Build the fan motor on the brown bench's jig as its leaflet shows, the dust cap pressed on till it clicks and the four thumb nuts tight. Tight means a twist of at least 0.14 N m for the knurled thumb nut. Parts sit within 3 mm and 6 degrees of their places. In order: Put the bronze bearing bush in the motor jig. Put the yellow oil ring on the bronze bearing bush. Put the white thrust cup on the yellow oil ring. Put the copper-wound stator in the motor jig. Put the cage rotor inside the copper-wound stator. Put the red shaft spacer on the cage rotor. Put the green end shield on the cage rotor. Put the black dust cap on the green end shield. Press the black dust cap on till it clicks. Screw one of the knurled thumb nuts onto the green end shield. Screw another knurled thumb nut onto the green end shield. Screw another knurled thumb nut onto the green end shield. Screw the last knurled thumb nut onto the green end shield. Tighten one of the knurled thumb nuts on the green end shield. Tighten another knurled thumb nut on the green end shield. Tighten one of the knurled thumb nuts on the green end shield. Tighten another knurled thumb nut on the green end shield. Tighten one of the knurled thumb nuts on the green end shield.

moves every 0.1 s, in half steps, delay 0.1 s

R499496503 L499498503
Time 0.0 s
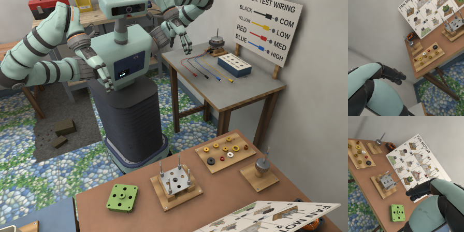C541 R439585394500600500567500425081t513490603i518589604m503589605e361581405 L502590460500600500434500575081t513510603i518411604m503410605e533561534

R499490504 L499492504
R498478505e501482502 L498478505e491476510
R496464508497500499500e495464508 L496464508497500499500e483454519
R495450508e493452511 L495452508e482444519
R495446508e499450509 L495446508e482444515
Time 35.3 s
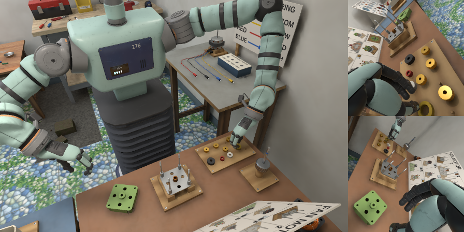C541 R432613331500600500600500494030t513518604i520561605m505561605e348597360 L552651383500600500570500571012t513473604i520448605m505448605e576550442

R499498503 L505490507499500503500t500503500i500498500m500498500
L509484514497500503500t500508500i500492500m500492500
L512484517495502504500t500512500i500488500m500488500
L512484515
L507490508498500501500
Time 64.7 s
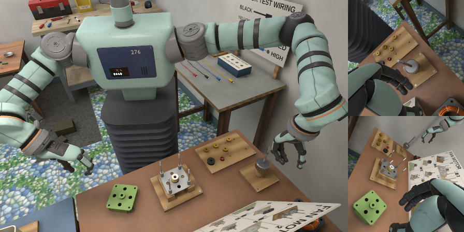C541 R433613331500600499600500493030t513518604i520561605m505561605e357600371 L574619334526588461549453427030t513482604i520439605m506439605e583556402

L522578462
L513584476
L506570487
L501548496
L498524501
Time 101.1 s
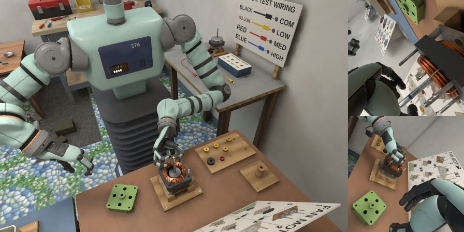C541 R433613331500600500600500493030t513518604i520561605m505561605e349597360 L494627345557514419582500557018t514482591i514439591m505464562e544631440

L501468502
L501450502
L503442501
L501450502
L501464502
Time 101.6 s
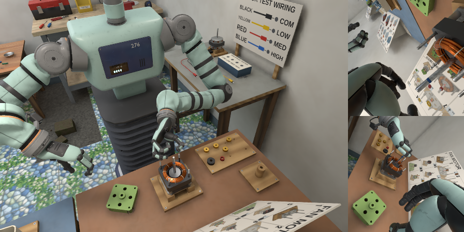C541 R433613331500600500600500493030t513518604i520561605m505561605e349597360 L494617345557514419582500557019t514482591i514439591m505464562e544629436

L501480504
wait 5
L501498502
hold
hold
Le510488492
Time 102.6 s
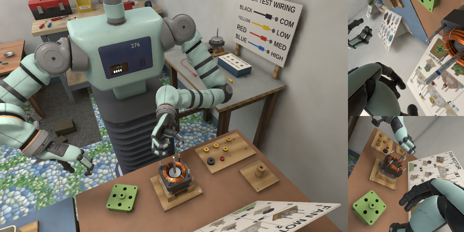C541 R433613331500600500600500493030t513518604i520561605m505561605e349597360 L494614345557514419582500557019t514482591i514439591m505464562e544629434

Le533458473
L501498502e552426456
L501498502e551406447
Le542400446
Le530396447
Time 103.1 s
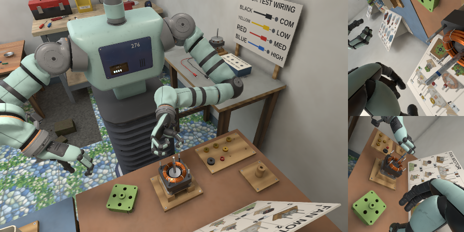C541 R433613331500600500600500493030t513518604i520561605m505561605e349597360 L494614345557514419582500557019t514482591i514439591m505464562e553615426

Le518396449
Le507394449
Le495394451
Le483396453
Le474404458
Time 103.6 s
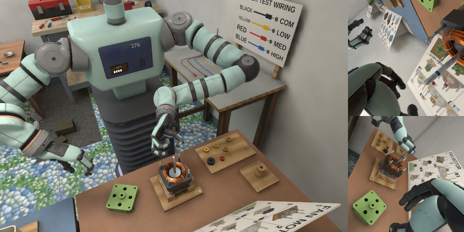C541 R433613331500600500600500493030t513518604i520561605m505561605e349597360 L494614345557514419582500557019t514482591i514439591m505464562e557586412

Le480442475
L501496502
hold
hold
hold
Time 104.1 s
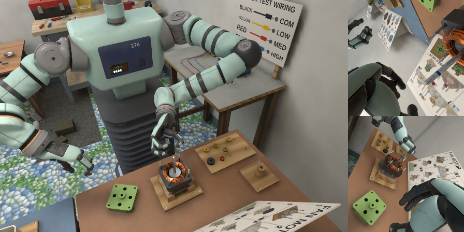C541 R433613331500600500600500493030t513518604i520561605m505561605e349596360 L494614345557514419582500557019t514482591i514439591m505464562e553573406

Lt500500501i500499502m500500501
Lt501504506i500493508m499499510
Lt501514512i501483513m499488529
Lt500524512i502479511m499469540
Lt500524507i505480505m501451533
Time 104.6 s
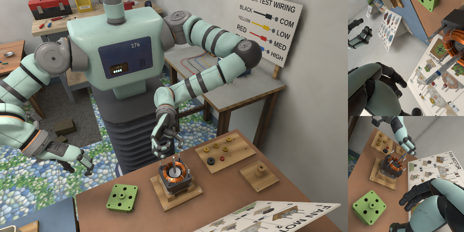C541 R433613331500600500600500493030t513518604i520561605m505561605e349597360 L494614345557514419582500557034t515490600i514427602m504460581e553573406

Lt499515501i504491501m501461516
Lt499507499i504495500m501473503
Lm501488499
hold
L504496505501498502500t499494501i501502500m500503499
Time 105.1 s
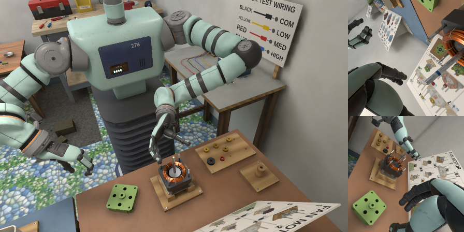C541 R433613331500600500600500493030t513518604i520561605m505561605e349596360 L494614345557514419582500557081t513510603i520412605m505412606e553573406

L515490512502492512500t500489501i500507500m500510500
L531486521504482524500t500486501i500511500m500512500
L550490533509470537500t500488500m500513500e534522535
L564496541513462548500t500489500i500509499m500512500
L566508542513458555500t500488500i500511500m500512500
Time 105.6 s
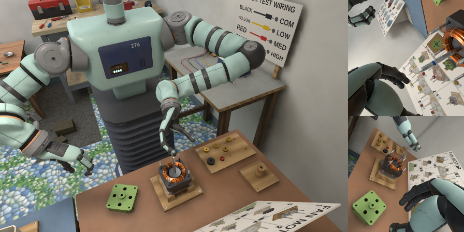C541 R433613331500600500600500493030t513518604i520561605m505561605e349597360 L503613350565533431569513571058t513495605i520424605m505425605e558576412

L563520539513458555500t500486500i500512500m500512500e533538550
L558534532513458555500i500512500m500511500
L553546528515456554500t500497500i500501500m500501500
L553552528515456554500t500491498i500504499m500504499e521528546
L553556528513458555500t500498500i500503500m500502500
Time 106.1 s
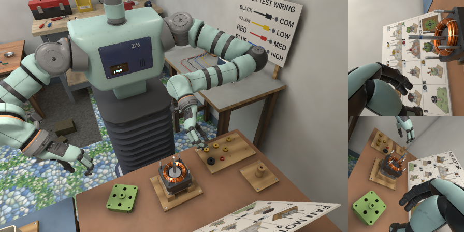C541 R433613331500600500600500493030t513518604i520561605m505561605e349597360 L519623360557575465523527594032t513482605i520437605m505438605e567587426

L553558528513458555500t500494499i500505500m500505499
L553560530515458554500t500502501i500500501m500501501
L553560530515458554500t500498500i500501500m500501500
L551558528513460553500t500503500
L542546523509468542500t500502500e514494546
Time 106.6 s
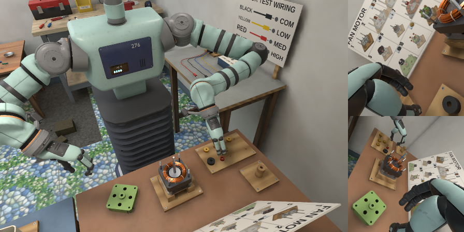C541 R433613331500600500600500493030t513518604i520561605m505561605e349597360 L533642369518598494472511595025t513478604i520440605m505441605e574591442

L531532516506476530500
L516514509505488515500
hold
L498498501500500500500
hold
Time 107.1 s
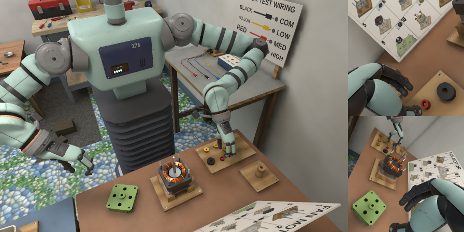C541 R433613331500600500600500493030t513518604i520561605m505561605e349597360 L538648372499600500457500590026t513480604i520441605m505442605e576590449

hold
hold
L501508502
L503522501
L503530501
L501532502
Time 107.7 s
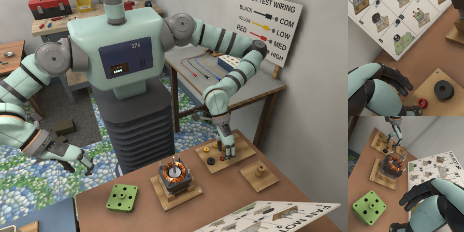C541 R433613331500600500600500493030t513518604i520561605m505561605e349597360 L538652371499600500457500590026t513480604i520441605m505442605e575591449

L499528503
L499520503
L501510502
hold
hold
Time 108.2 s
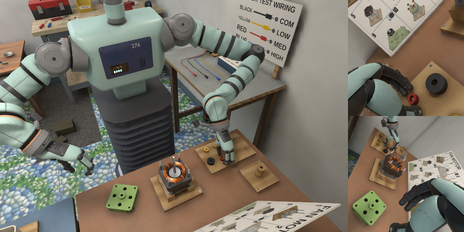C541 R433613331500600500600500493030t513518604i520561605m505561605e349597360 L538658372499600500457500590026t513480604i520441605m505442605e574596450

L498498501t500498500i500502500m500502500
L496498499t500495500i500504500m500504500
Li500504500m500504500
Lt500495500i500504500m500504500
L501498502t500496500i500504500m500505500
Lt500496500i500504500
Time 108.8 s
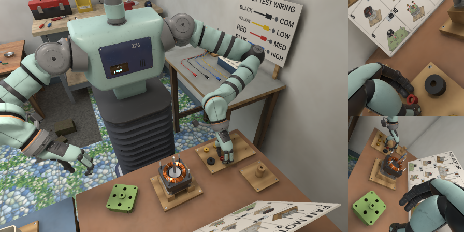C541 R433613331500600500600500493030t513518604i520561605m505561605e349597360 L537658371499600500457500590019t513477604i520445605m505446605e574596449

L501496502t500495500i500505500m500505500
Lt500495500i500505500m500505500
L500492500t500500499i500505500m500499500
L501488502t500497499i500501500m500501499
L499482503t500492498i500501499m500503498
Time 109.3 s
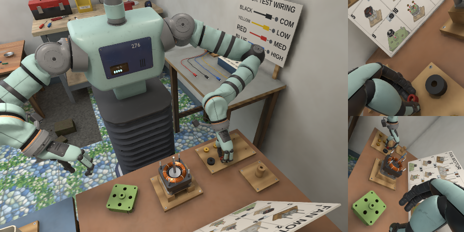C541 R433613331500600500600500493030t513518604i520561605m505561605e349597360 L538657371499600500457500590011t513474605i520451606m505450606e574596449

L499476503t501489497i499502498m500505498
L501470502t501491498
L501468502
L499476503
L499484503
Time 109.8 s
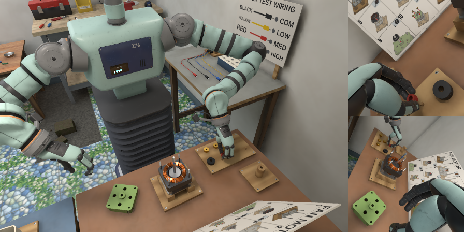C541 R433613331500600500600500493030t513518604i520561605m505561605e349597360 L538651371499600500457500590010t513472604i520451605m506450605e575592449

hold
hold
hold
L496476499
L490456495
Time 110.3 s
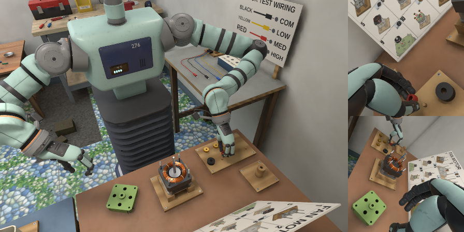C541 R433613331500600500600500493030t513518604i520561605m505561605e349597360 L538649371499600500457500590010t513472605i520451605m506450605e575591449

L474444486500504500500
L456438478500506500500e491474452
L447436472500506500500
L447436470500506500500
L447438470500506500500
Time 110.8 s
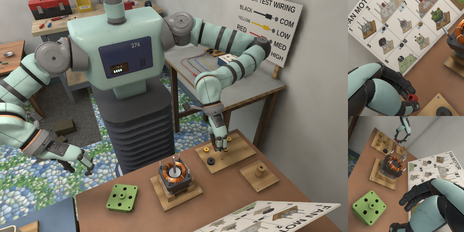C541 R433612331500600500600500493030t513518604i520561605m505561605e349596360 L529635366499600500460500592010t513472605i520451605m506450605e574585440

L447440470500506500500
L445442471500506500500
L442446470500506500500
L439456467500506500500
L433468462500506500500
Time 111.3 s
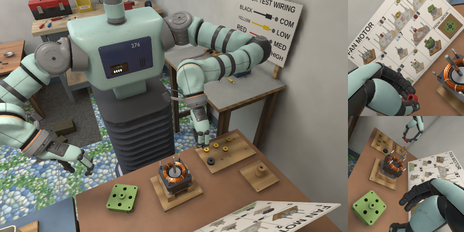C541 R433613331500600500600500493030t513518604i520561605m505561605e349596360 L512618356500600500466500594009t513472605i520451605m506450605e567578423

L429482462498506501500
L431494463498506501500t500491497i499504499m499506498
L447504470t501490497
L464510483498502501500t501489497
L483506495498502501500
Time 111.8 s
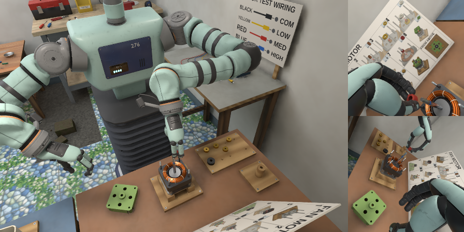C541 R433613330500600500600500493030t513518604i520561605m505561605e349596360 L494616346500600500470500596009t513472604i520451605m505450605e553576407

Lt500493498i500503499m500505498
L501498504
hold
L501500502
L501506504
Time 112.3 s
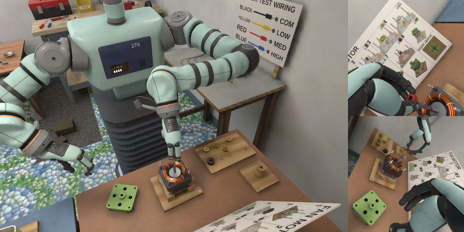C541 R433613331500600500600500493030t513518604i520561605m505561605e349596360 L493617346500600500471500596009t513472605i520451605m505450605e552577406

L503514508
L503518508
L501518504
L501510504
hold
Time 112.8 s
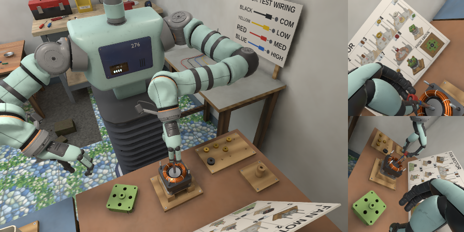C541 R433613331500600500600500493030t513518604i520561605m505561605e349596360 L493622346500600500471500596009t513472605i520451605m505450605e552580406

hold
L499518503
L499540503
L501550504
L501554504
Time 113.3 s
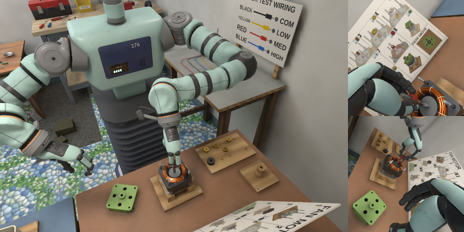C541 R433613331500600500600500493030t513518604i520561605m505561605e349596360 L493628346500600500471500596009t513472605i520451605m505450605e552583407

L501546502
L499534504
L499518504
hold
hold
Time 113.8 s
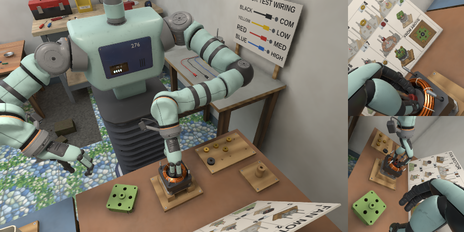C541 R433613331500600500600500493030t513518604i520561605m505561605e349596360 L493638346500600500471500596009t513472605i520451605m505450605e551591408

R511516507499502496500t500497500i500503500m500503500 Lt499494498m500504498
R522540513498502490500t500491500i500509500m500509500 L501494504t500498500i500501500m500501500
R532564518499504485500t500486500i500514500m500514500 L501472502t500501500i500499500m500499500
R539580520498506482500t500485500i500514500m500514500e524596542 L501444502t500501500i500498500m500499500
R539586520497506480500m500510500 L501416502t500502500i500498500m500498500
